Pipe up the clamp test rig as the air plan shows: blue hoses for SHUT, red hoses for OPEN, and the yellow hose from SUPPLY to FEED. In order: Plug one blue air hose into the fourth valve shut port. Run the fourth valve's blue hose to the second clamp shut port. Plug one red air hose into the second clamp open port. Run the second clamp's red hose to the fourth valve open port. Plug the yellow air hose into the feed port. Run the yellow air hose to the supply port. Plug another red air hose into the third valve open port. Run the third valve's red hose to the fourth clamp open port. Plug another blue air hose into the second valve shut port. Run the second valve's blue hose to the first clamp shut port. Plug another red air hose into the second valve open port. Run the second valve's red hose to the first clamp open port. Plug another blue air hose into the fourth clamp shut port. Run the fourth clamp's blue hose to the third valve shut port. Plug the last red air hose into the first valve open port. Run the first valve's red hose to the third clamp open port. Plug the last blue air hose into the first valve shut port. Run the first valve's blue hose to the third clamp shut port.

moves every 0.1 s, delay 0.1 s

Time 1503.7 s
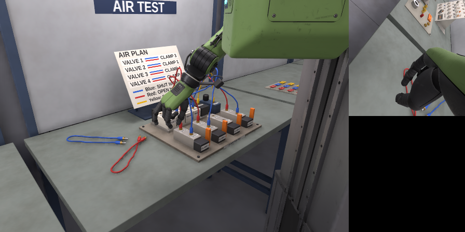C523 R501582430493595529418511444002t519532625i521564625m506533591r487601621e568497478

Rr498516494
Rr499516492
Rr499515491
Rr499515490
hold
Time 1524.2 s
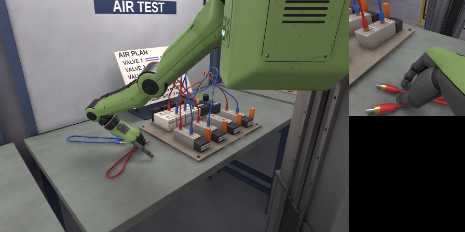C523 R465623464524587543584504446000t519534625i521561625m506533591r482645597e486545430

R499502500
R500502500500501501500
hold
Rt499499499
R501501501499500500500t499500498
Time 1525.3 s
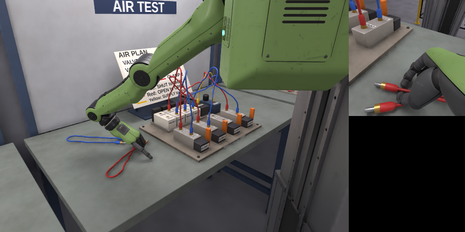C523 R465624464524588541582504443000t519534624i522561625m506533591r482645597e481540431

R502502502t501500501i499502501
Ri498502501
Rt501501499i498501500
Rt500499500i498501500
Ri499501500
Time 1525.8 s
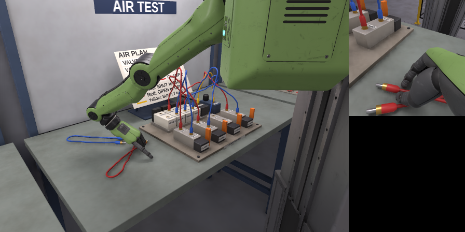C523 R465624465524588541582504443000t520535624i520561625m506533591r482645597e481539431

Ri500501500
R499504500500500501500t499499500i502501500
R499506500i503500500
Ri503500500
Rt497499500i502500501
Rt495500499i500500501
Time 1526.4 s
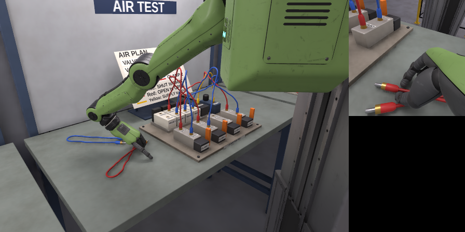C523 R465624464524588541582505443000t522534624i523561625m506533591r482645597e480540431

Rt493501499i497501501
Rt492502498
Rt494504499i497499501
Rt499516496i497493499
Rt503515497i498493499
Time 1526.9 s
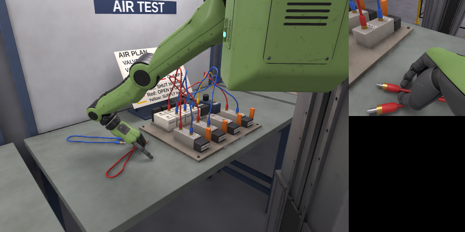C523 R465624465524588541582504443000t517536623i521560626m506533591r482645597e481540431

Ri499491498
Rt500511497i499491498
Rt499511497
hold
Rt501512496
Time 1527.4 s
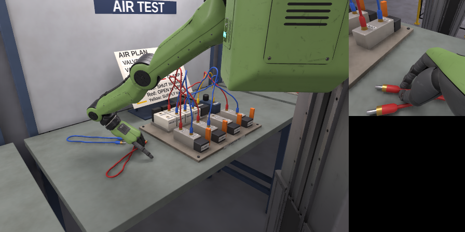C523 R465624465524588541582504443000t517541624i520557627m505535592r482645597e481540431

Rt503512496
Rt506512496
Rt507512496
Rt507513496
Rt502513496
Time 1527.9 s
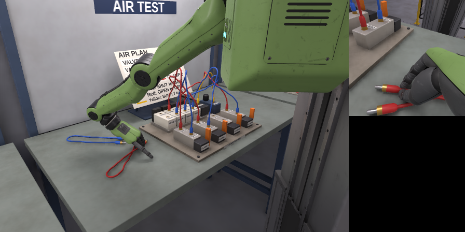C523 R465624465524588541582504443000t518541624i520558627m505535592r482645597e481540431

Rt499514495
Rt498513495
Rt500513495
Rt502513496
Rt504512496
Rt507512496
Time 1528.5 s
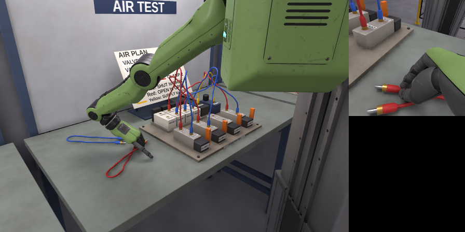C523 R465624465524588541582504443000t517542624i520558627m505535592r482645597e481540431

hold
hold
R500505500t502512495
R500503500t499513495e500497499
R500502500t498513495
hold
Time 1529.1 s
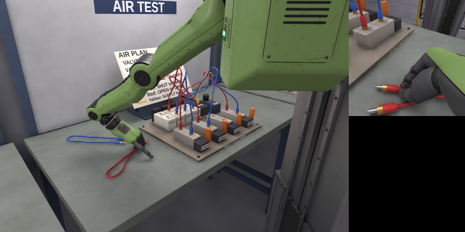C523 R465624465524588541582504443000t517542624i520559627m505535592r482645597e481540431

Rt498513495
Ri499491498
hold
hold
hold
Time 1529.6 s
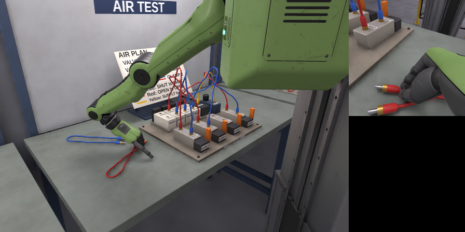C523 R465624465524588541582504443000t517542624i519558627m505535592r482645597e481539431

hold
Ri500491498
Rt500494500i501508501
Rt502493500i503507501
Rt502492500i504507501
Ri504507501
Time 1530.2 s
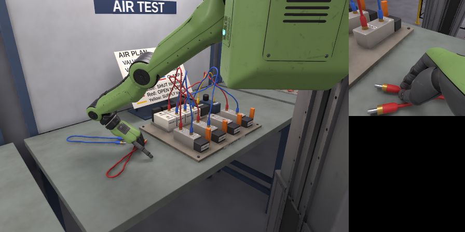C523 R465624465524588541582504443000t518539624i520559627m505533592r482645597e481539431

Ri503507500
Ri500508500
Ri496508500
Rt501500501i496508499
Ri496504499
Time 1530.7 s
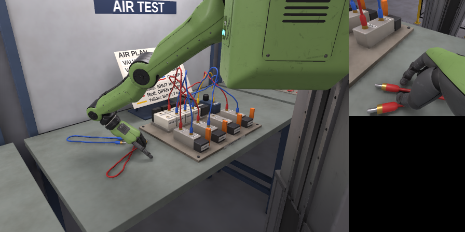C523 R465624465524588541582504443001t519534624i523566627m506533591r482645597e480539431

Ri496499498
Ri497492498
hold
hold
R498500499
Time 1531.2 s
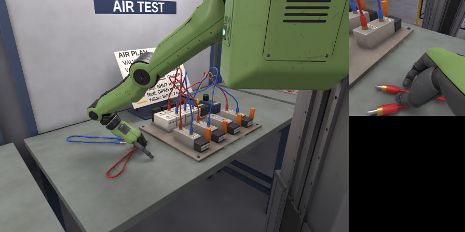C523 R465624465524588541582504443000t520534625i518562624m506533591r482645597e481539431

Rt499499499
R499499499i500499499
hold
hold
hold
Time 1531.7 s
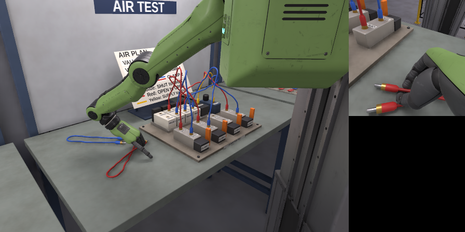C523 R465624465523588541582505443000t519533624i518559623m506533591r482645597e480538431

Rt500508500i502492500
Rt501510499i503492500
Ri502492499
R500500500i501497500
hold
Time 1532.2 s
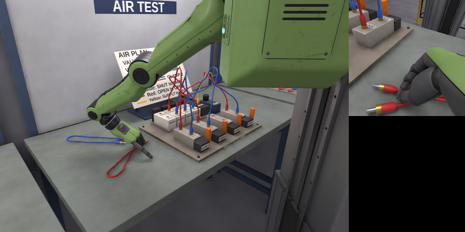C523 R465624465523588541582505443000t520537625i521554624m506533591r482645597e480538431

hold
hold
hold
hold
hold
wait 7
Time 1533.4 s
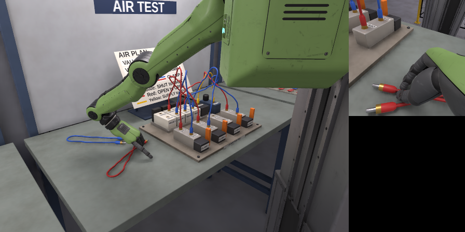C523 R465624465523588541582505443000t520538625i521554624m506533591r482645597e480538431

hold
R500498500501501499500
R500496500502502498500
R500495499503503498500
R501494499503503498500
R502493498503504498500
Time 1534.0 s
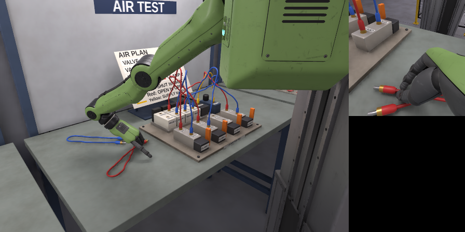C523 R465622465527586543580505441000t520538625i521554625m506533591r482645597e482540431

R503493497504505497500
R503493496504504497500
R504494496503504497500
R505494496503505497500
R504495496503505497500
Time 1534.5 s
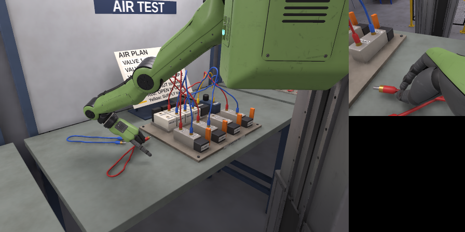C523 R467618463535582546576504435000t520538625i521554625m506533591r482645597e483542430

R504496495503504497500
R503495495504504497500
R503496496503504498500
R503497497502503498500
R502497497502503498500
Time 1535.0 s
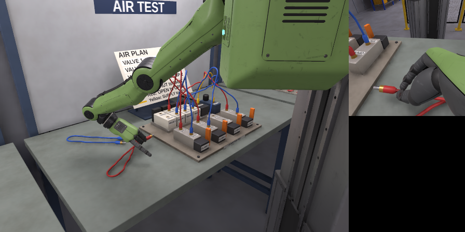C523 R469616461543577548571505429000t520538625i521554625m506533591r482645597e483542430

R501498497502502499500
hold
hold
R501500500
hold
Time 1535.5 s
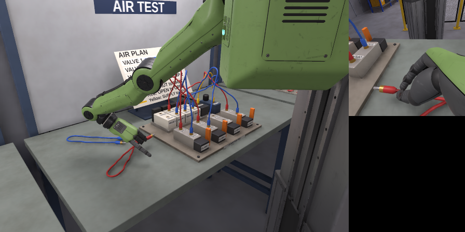C523 R469615460545575549569505428000t520538625i521554625m506533591r482645597e483543429

hold
hold
Rr501494507
Rr503487512
Rr504487512
Rr502486511
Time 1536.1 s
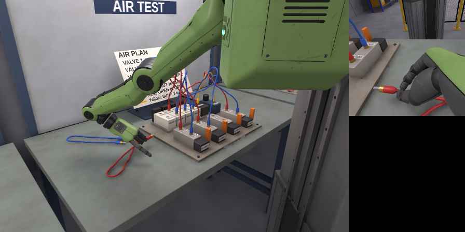C523 R469615460545575549569505428000t520538625i521554625m506533591r483639604e483543429

Rr500485510
Rr499484509
Rr500484508
Rr501483506
Rr501483505
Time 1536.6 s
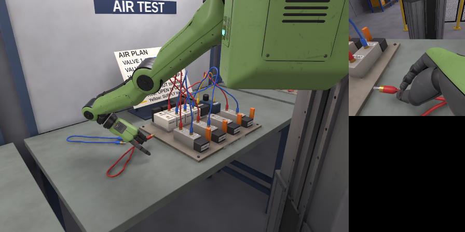C523 R469615460545575549569505428000t520538625i521554625m506533591r485615620e483543429

Rr501483504
Rr501483502
Rr501486501
Rr501503497
Rr500492499
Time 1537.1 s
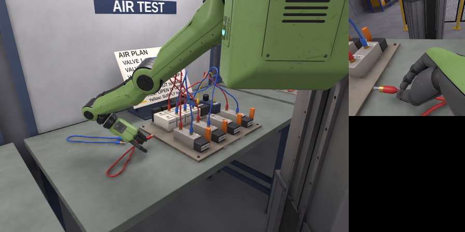C523 R469615460545575549569505428000t520538625i521554625m506533591r487588626e483543429

Rr500484499
Rr500483499
Rr501487498
Rr501493498
hold
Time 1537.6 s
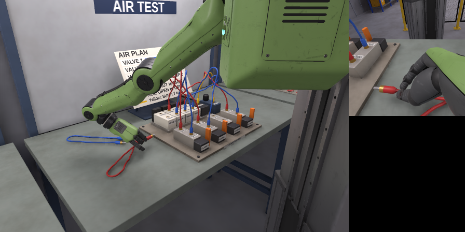C523 R469615460545575549569505428000t520538625i521554625m506533591r487572623e483543429

hold
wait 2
R500501500
R500505500e498503500
R500509500e499508500
R500508500
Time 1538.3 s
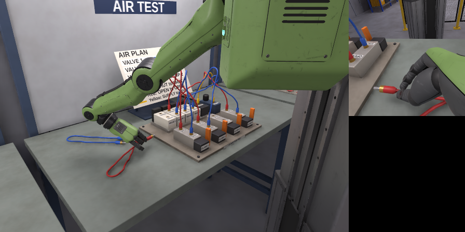C523 R469616460545575549569505428000t520539624i521554625m506533591r488568622e483543429

hold
hold
hold
hold
hold
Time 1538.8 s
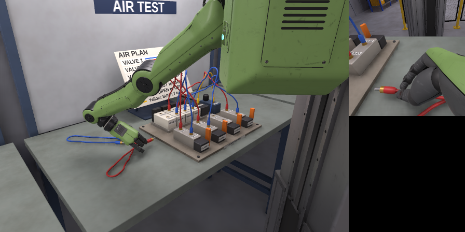C523 R469618460544575549569506428000t520539624i521554625m506533591r488568622e483544429

Rr499491500
hold
Rr500491500
Rr501494499
hold
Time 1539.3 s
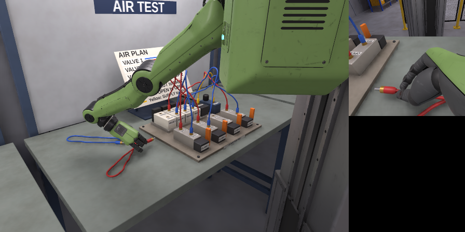C523 R469618460544575548569506428000t520539624i521555625m506533591r487558622e483544429

hold
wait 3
Rr501489494
hold
Rr501491494
Rr501495495
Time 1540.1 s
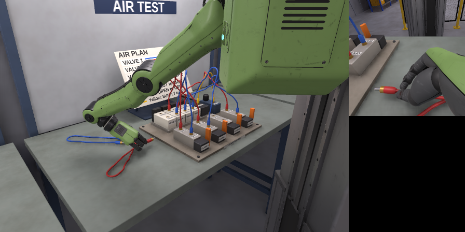C523 R469618460544575548569506428000t520539624i521554625m506533591r489547617e483544429

Rr501497496
Rr500497495
Rr500497495
hold
hold
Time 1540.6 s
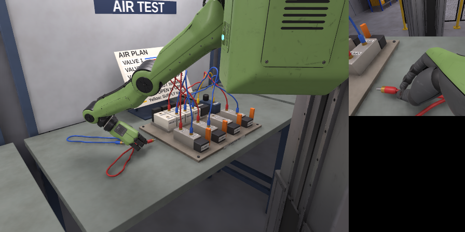C523 R469618460544575548569506428000t520539624i521554625m506533591r489542611e483544429

hold
R500500500499499500500
R499500501497498500500
R499500502496497500500
R499500502495496500500
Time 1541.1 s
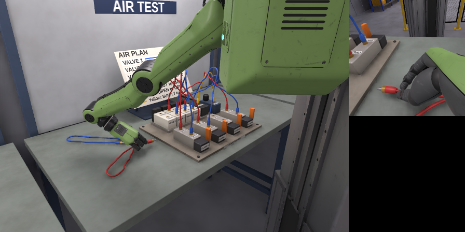C523 R469618461544576548570504429000t520539624i521554625m506533591r489542610e482544429

R500500502495496500500
R499500502495496500500
R499500501495496500500
R499500501495496500500
R500500502495496500500
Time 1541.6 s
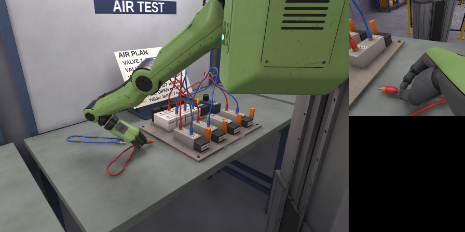C523 R469619461540581543575498434000t520539624i521554625m506533591r489542610e482543430

R500500502495496500500
R499500501495496500500
R499500501496496500500
R499500501496496500500
R500501501496497500500
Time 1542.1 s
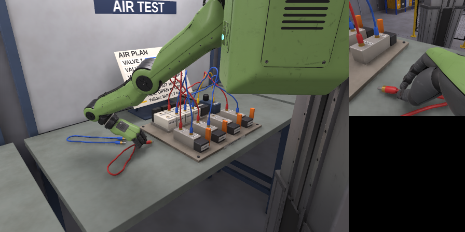C523 R468619462537585538580492441000t520539624i521554625m506533591r489542610e483544431

R500501501496497500500
hold
R500500500499499500500
hold
hold
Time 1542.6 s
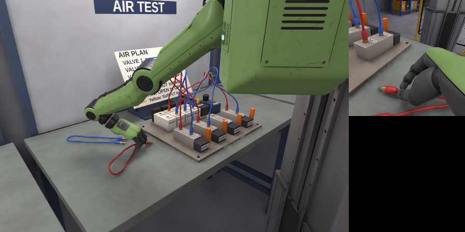C523 R468619462535587535583489445000t520539624i521554625m506533591r489542610e483544431

hold
Rt499495500i500506500
hold
Ri500506501
hold
Rt500499500
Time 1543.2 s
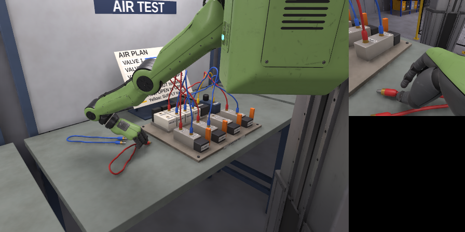C523 R468619462535587535583489445000t519534624i521560625m506533590r489542610e483544431

hold
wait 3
R500502500
R500503501
R500503501500500501500
R501504501
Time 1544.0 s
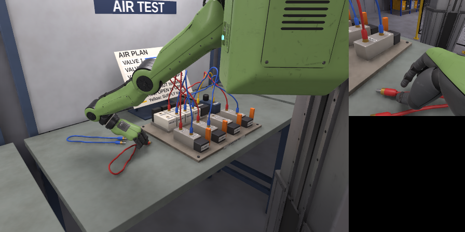C523 R468620462535587535583489445000t519533624i521561626m506533590r489542610e483544431

R501503501
R501503500
hold
hold
Rr501495494
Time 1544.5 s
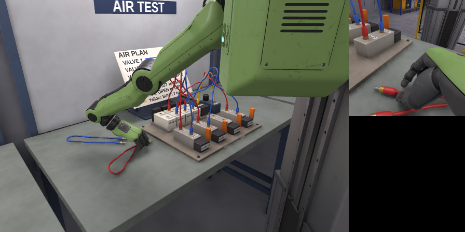C523 R469622463534587535583490445000t519533624i521561626m506533590r489542610e482544431

R500500500
hold
hold
hold
hold
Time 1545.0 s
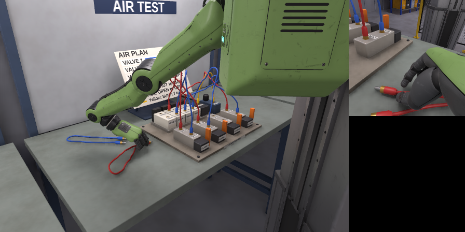C523 R469622463534587535583490445000t519533624i521561626m506532589r490540607e482544431

hold
hold
hold
R500501501500499501500
R500502501
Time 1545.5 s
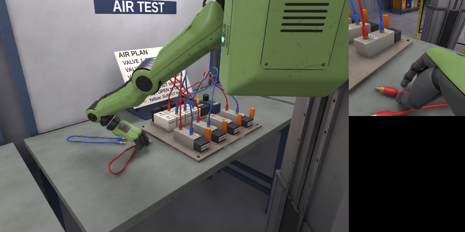C523 R469622463533587535583490445000t519533624i521561626m506532589r490540607e482544431

R500503501500500502500
R500503501
R499502501
R500502501500500501500
hold
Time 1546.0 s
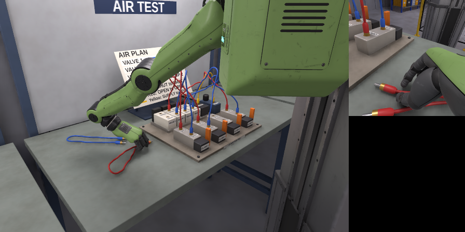C523 R468623464531588535583492445000t519533624i521561626m506532589r490540607e482543431

hold
hold
hold
hold
hold
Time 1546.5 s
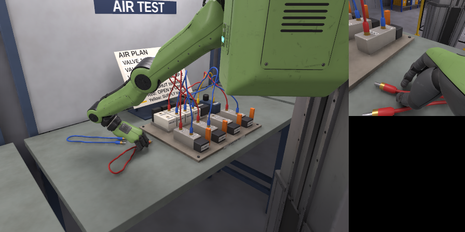C523 R469623464531588535583492445000t519533624i521561626m506532589r490540607e482543431

hold
hold
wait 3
R500501500
R500501500500499501500
R500501500
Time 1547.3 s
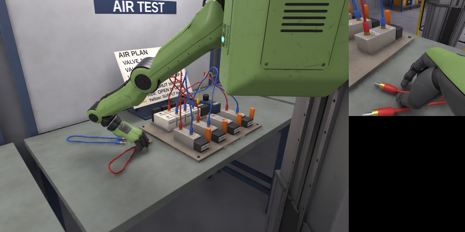C523 R469624464531588535583493445000t519533624i521561626m506532589r490540607e481543431

Rt500500501
hold
hold
hold
Rt499498500
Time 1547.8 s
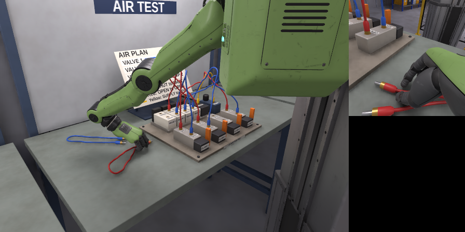C523 R468624464530588536584493446000t520534625i521561626m506532589r490540607e482543431

Rt498497500
Rt498496499
hold
hold
hold
